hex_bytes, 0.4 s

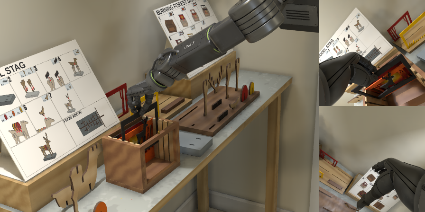R 109 244 1818, 0 100 0, -82 0 57, 81, tips 13 -10 103, 18 89 104, 3 89 105, -11 90 102, -24 88 86. L -85 564 1347, -14 99 6, 85 15 -50, 0, tips 13 -34 103, 21 -43 105, 5 -44 105, -8 -36 47, -18 -35 42. Base. Camera 763, -2 38 93, 100 5 0

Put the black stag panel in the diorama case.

800800800800800800000800800800800800800800800800800800800800800800800832935800800800FFF800800800800800800800800800800800800800800800800800800
